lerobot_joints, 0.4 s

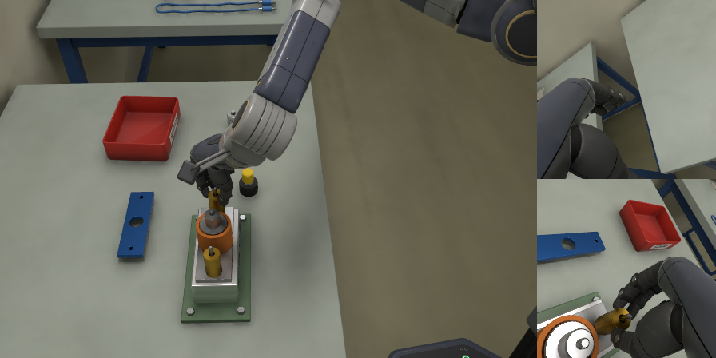R joints 34 96 -114 92 63 -86 125, 523 -247 118, -1 0 -100, 48 -87 0, 16, tips 13 30 124, 24 61 126, 6 60 125, -10 40 59, -21 40 54. L joints 69 61 -48 123 59 -107 25, 413 303 276, 0 0 -100, -100 0 0, 96, tips 15 12 123, 21 -106 124, 4 -106 125, -13 -107 122, -28 -104 102. Torso joints 612. Base. Camera 540 359 760, -12 -69 -71, -98 18 -1
{"right_j1.pos": 34.1, "right_j2.pos": 95.6, "right_j3.pos": -113.9, "right_j4.pos": 91.9, "right_j5.pos": 62.9, "right_j6.pos": -85.8, "right_j7.pos": 124.7, "right_grip.pos": 17, "right_thumb_x.pos": 13.5, "right_thumb_y.pos": 29.7, "right_thumb_z.pos": 124.2, "right_index_x.pos": 24.4, "right_index_y.pos": 61.4, "right_index_z.pos": 125.9, "right_middle_x.pos": 5.7, "right_middle_y.pos": 59.9, "right_middle_z.pos": 124.6, "right_ring_x.pos": -9.6, "right_ring_y.pos": 40.0, "right_ring_z.pos": 59.1, "right_little_x.pos": -21.1, "right_little_y.pos": 39.7, "right_little_z.pos": 53.7, "left_j1.pos": 68.9, "left_j2.pos": 60.8, "left_j3.pos": -47.5, "left_j4.pos": 122.9, "left_j5.pos": 58.7, "left_j6.pos": -107.4, "left_j7.pos": 25.3, "left_grip.pos": 100, "left_thumb_x.pos": 15.0, "left_thumb_y.pos": 12.0, "left_thumb_z.pos": 123.1, "left_index_x.pos": 21.1, "left_index_y.pos": -105.7, "left_index_z.pos": 124.2, "left_middle_x.pos": 4.0, "left_middle_y.pos": -106.2, "left_middle_z.pos": 125.3, "left_ring_x.pos": -12.5, "left_ring_y.pos": -106.9, "left_ring_z.pos": 121.5, "left_little_x.pos": -28.2, "left_little_y.pos": -104.4, "left_little_z.pos": 102.2, "t1.pos": 612.3, "forward.pos": 0.0, "left.pos": 0.0, "turn_left.pos": 0.0}

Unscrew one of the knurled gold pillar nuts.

{"right_j1.pos": 50.3, "right_j2.pos": 99.6, "right_j3.pos": -117.3, "right_j4.pos": 103.0, "right_j5.pos": 51.3, "right_j6.pos": -51.3, "right_j7.pos": 87.1, "right_grip.pos": 1, "right_thumb_x.pos": 17.6, "right_thumb_y.pos": 58.7, "right_thumb_z.pos": 113.2, "right_index_x.pos": 21.0, "right_index_y.pos": 45.7, "right_index_z.pos": 119.9, "right_middle_x.pos": 5.2, "right_middle_y.pos": 50.0, "right_middle_z.pos": 120.2, "right_ring_x.pos": -10.1, "right_ring_y.pos": 41.4, "right_ring_z.pos": 57.0, "right_little_x.pos": -21.2, "right_little_y.pos": 40.8, "right_little_z.pos": 51.4, "left_j1.pos": 68.8, "left_j2.pos": 60.8, "left_j3.pos": -47.6, "left_j4.pos": 122.8, "left_j5.pos": 58.6, "left_j6.pos": -107.4, "left_j7.pos": 25.3, "left_grip.pos": 100, "left_thumb_x.pos": 15.0, "left_thumb_y.pos": 12.0, "left_thumb_z.pos": 123.1, "left_index_x.pos": 21.1, "left_index_y.pos": -105.7, "left_index_z.pos": 124.2, "left_middle_x.pos": 4.0, "left_middle_y.pos": -106.2, "left_middle_z.pos": 125.3, "left_ring_x.pos": -12.6, "left_ring_y.pos": -106.9, "left_ring_z.pos": 121.5, "left_little_x.pos": -28.2, "left_little_y.pos": -104.4, "left_little_z.pos": 102.2, "t1.pos": 612.0, "forward.pos": 0.2, "left.pos": 0.0, "turn_left.pos": 0.0}
